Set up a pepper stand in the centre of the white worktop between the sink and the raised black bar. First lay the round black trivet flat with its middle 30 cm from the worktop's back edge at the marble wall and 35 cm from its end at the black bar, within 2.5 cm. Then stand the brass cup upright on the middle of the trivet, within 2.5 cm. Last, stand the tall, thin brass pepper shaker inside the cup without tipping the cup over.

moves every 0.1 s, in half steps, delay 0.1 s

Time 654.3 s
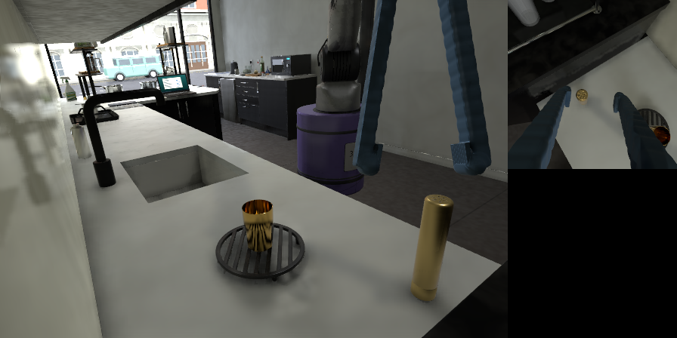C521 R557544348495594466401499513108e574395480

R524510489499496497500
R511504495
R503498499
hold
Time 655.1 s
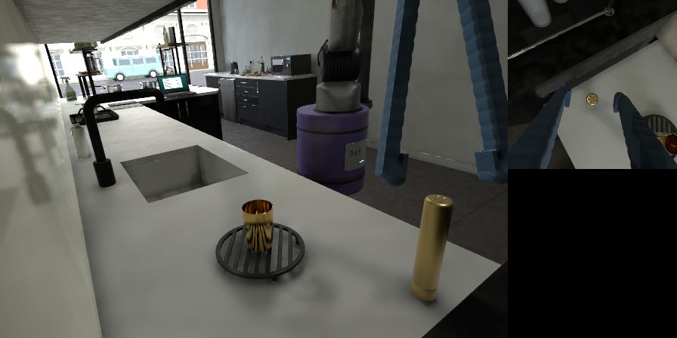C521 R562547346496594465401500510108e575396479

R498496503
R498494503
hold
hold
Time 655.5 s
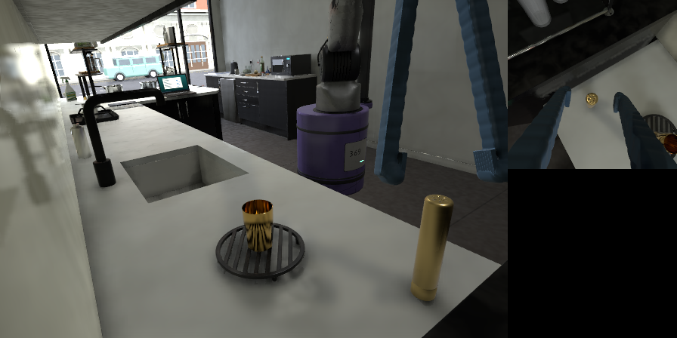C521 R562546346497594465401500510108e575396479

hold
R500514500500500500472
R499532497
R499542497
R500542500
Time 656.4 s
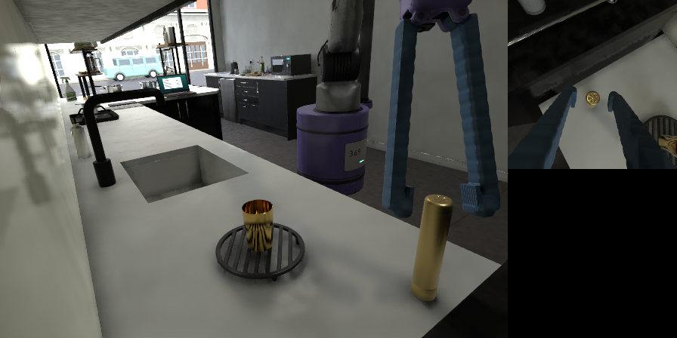C521 R562560346497594465401500510080e574400472

R499508502
hold
hold
hold
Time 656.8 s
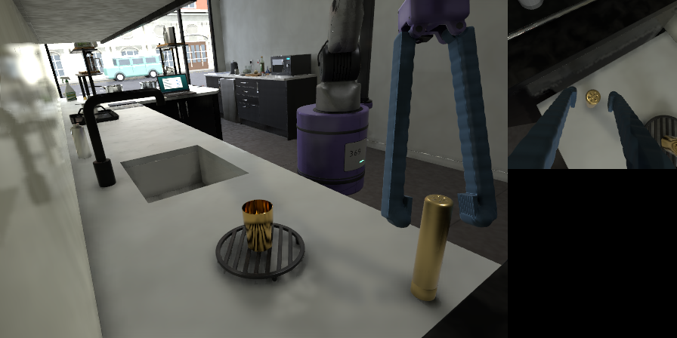C521 R562562346497594465401500510080e574401472

R499496502500500500460
R499496502500500500460
R499496502500500500460
R499496502500500500462
hold
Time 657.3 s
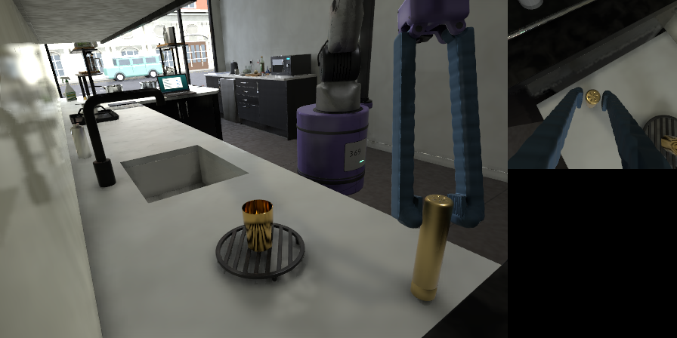C521 R562562346496594465401500510040e574401472

hold
R500484500
R500460500
R499434502
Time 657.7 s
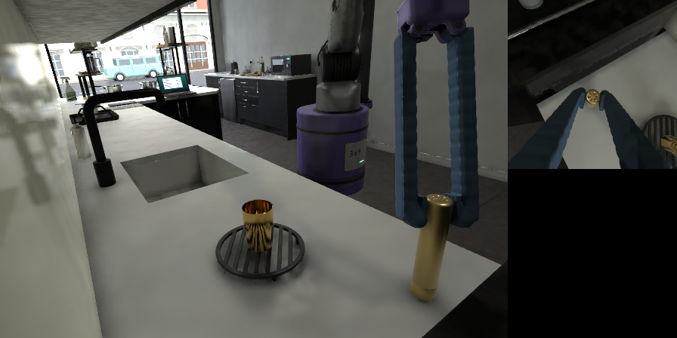C521 R562562346497594466401500510034e574401472

R499416504
R498404503
R494394506
R477398513500502500500
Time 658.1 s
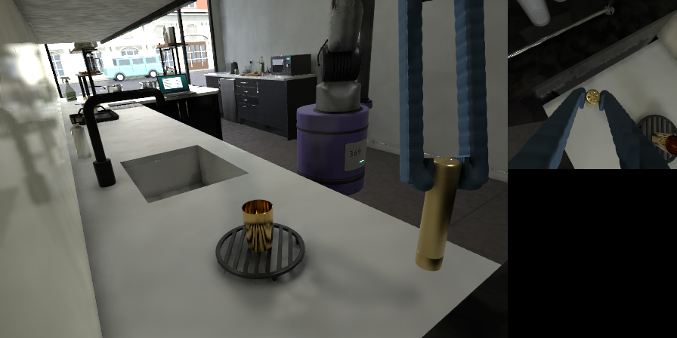C521 R561542346496594466401500510034e575394481

R452410526498506499500
R429434535497510501500
R413462545499514502500
R405484550502516501500
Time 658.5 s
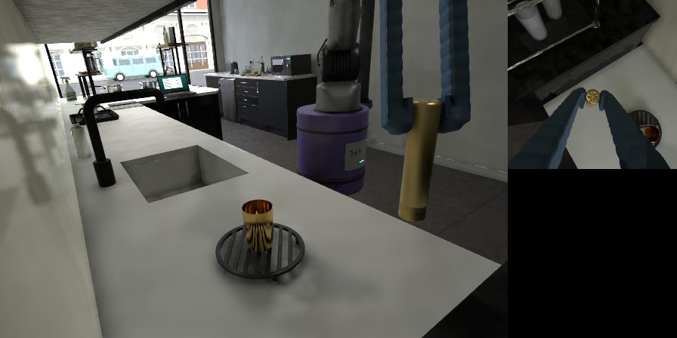C521 R550526352495593465401501516034e571389491

R400494549502516501500
R402496550503516502500
R403496549502516504500
R406494548502516504500
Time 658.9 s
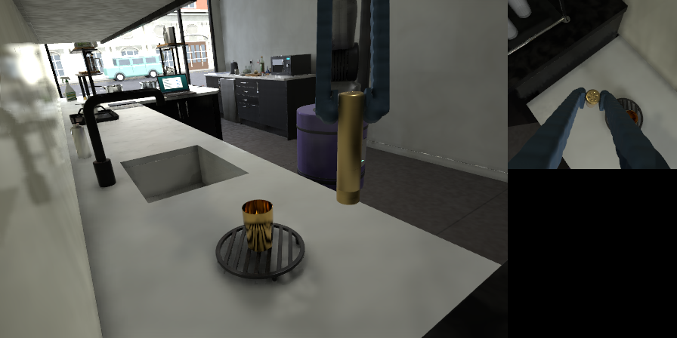C521 R528525363492594466404501527034e564387498

R408496549501516503500
R414498544501514503500
R424500539502512501500
R435504534503512502500
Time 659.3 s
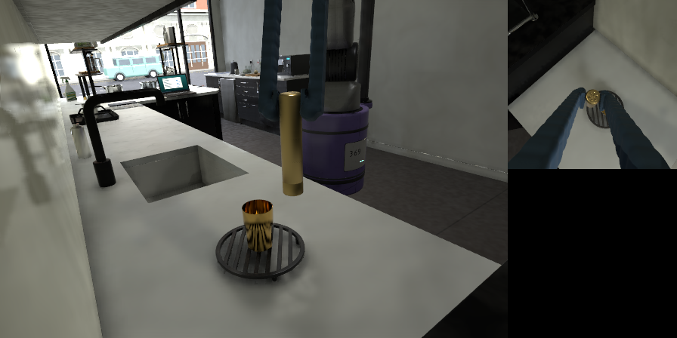C521 R508525373488593466407501537034e559385502

R445510529502510504500
R460516521501508503500
R474520514
R487516506
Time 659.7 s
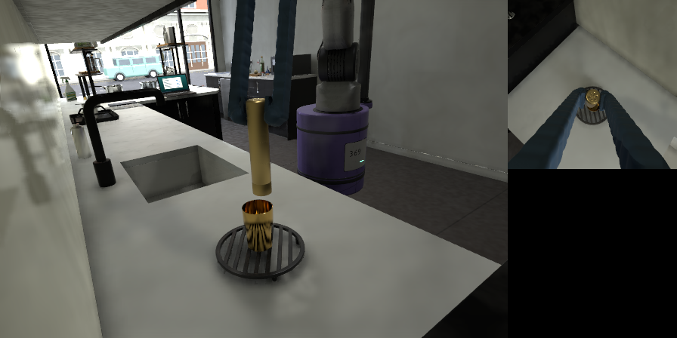C521 R498528378486594468410501543034e556386502

R498506503502502501500
hold
hold
hold
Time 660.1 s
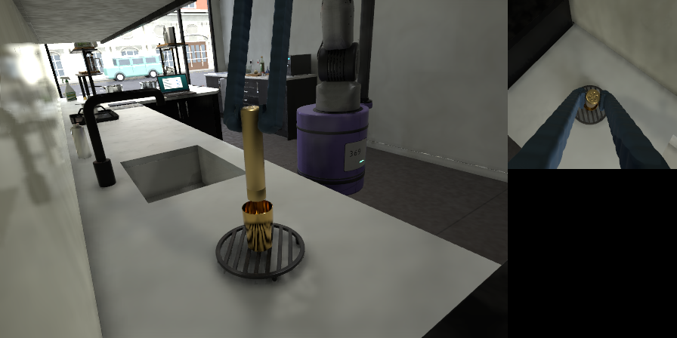C521 R497531379484594469410500544034e556386501

hold
hold
R500496500
R500498500
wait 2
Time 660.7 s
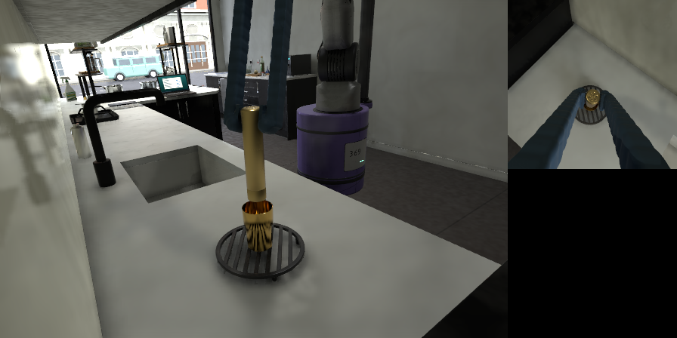C521 R497532379485594469410500544034e556386501

R499494502
R499496502
R498512499
R497528498
R497542498
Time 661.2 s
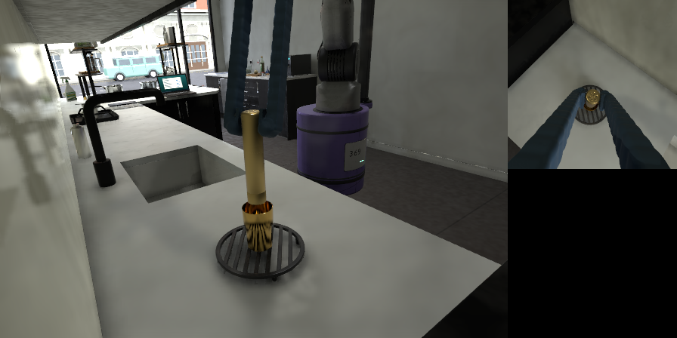C521 R497534379485594469410500544034e555387500

R499548502
R501550503
R500546500
R500540500
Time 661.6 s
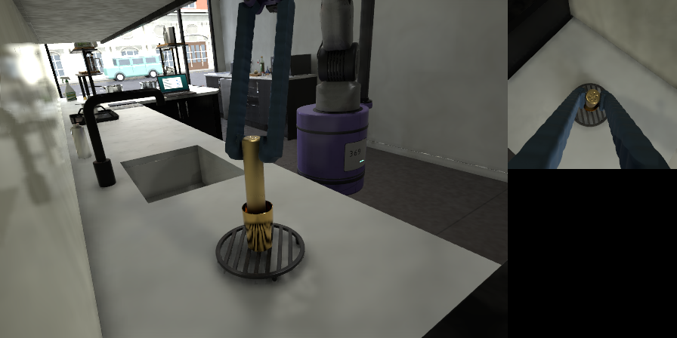C521 R496547379485594469410500544034e553390495

R499534502
R501530503
R501522503
R501516503
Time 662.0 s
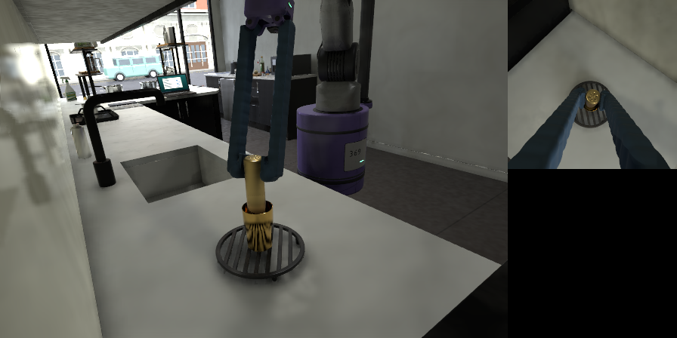C521 R496555379485594469410500544034e551392492

R500510500
R500504500
hold
hold
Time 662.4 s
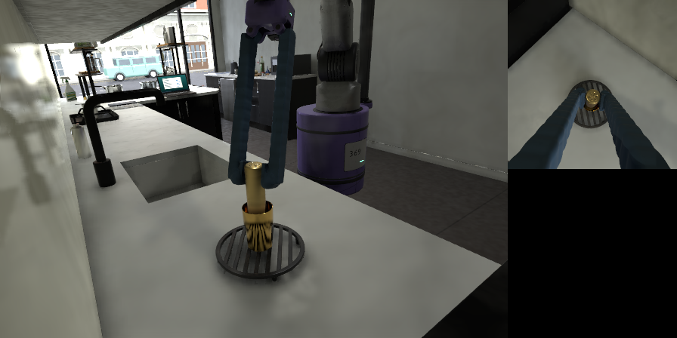C521 R496557378485594469410500544034e551393490

R499498502500500500540
R499498502500500500540
R499498502500500500540
R500496500500500500540
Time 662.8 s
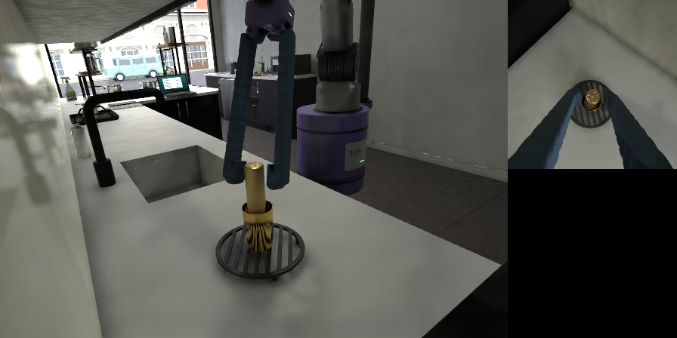C521 R496557379485594469410500544076e551393490

R500496500500500500531
hold
hold
hold
R501486503
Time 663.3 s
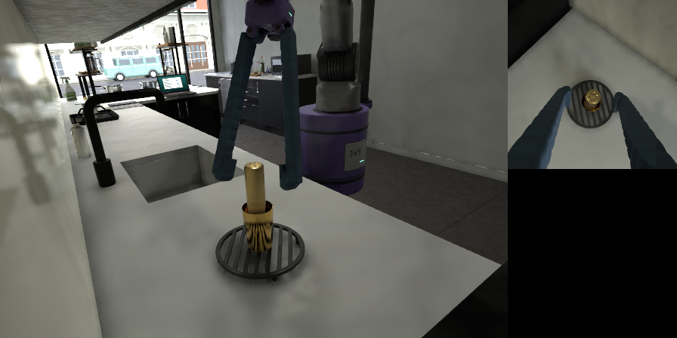C521 R496557378485594469410500544107e551393490

R501468503
R499448502
R500436500
R501426503
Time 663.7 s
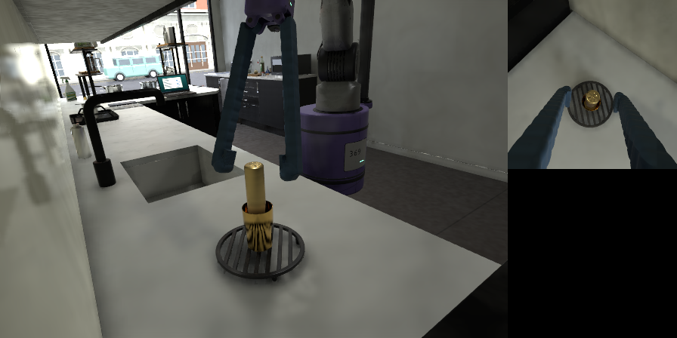C521 R496549379485594468410500544107e553390495

R503420507
R503420509
R504426512
R504432512
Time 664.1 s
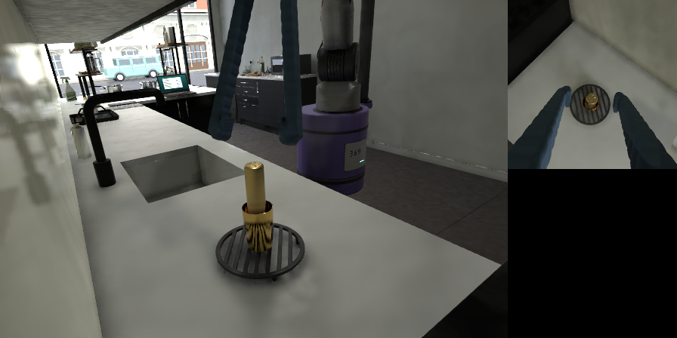C521 R497535380484594468410500544107e556387501

R504440512
R505446511
R505456511
R503468507
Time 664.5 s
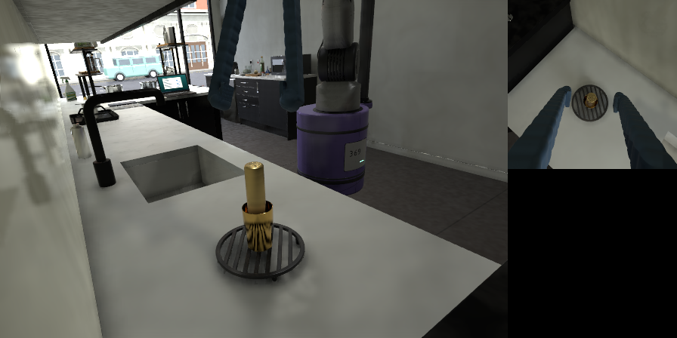C521 R498522382485594468410500544107e559383507

R501484503
hold
hold
hold
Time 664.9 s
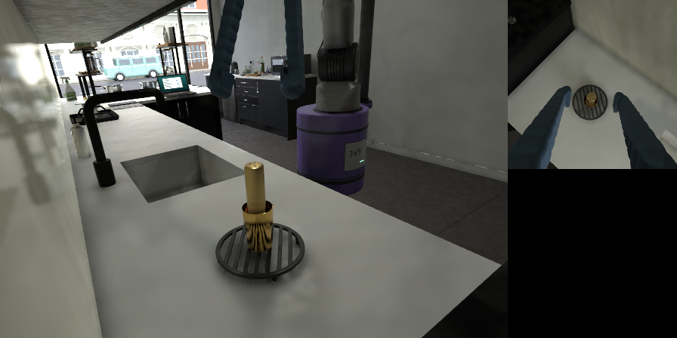C521 R498518383485594469410500544107e559383509

hold
hold
hold
hold
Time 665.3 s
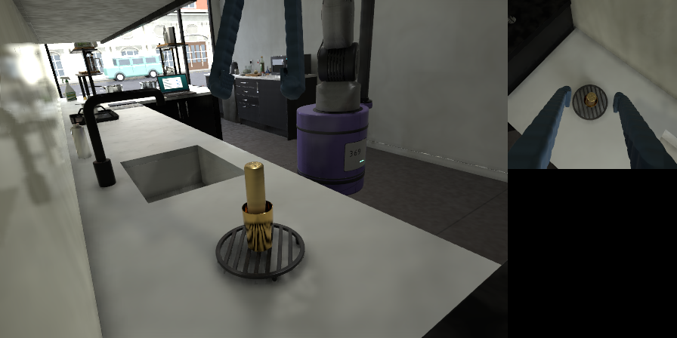C521 R498518383485594469410500544107e559383509

hold
hold
hold
hold
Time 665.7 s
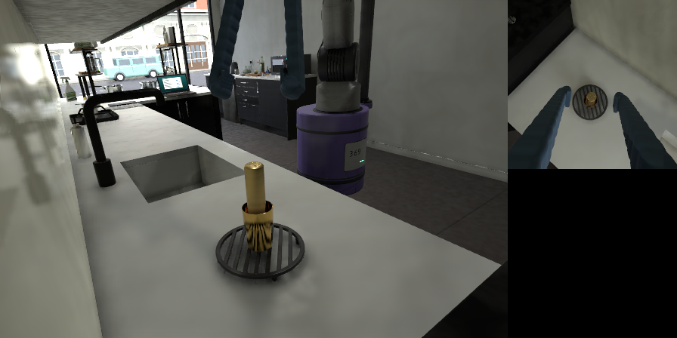C521 R498518383485594469410500544107e559383509

done
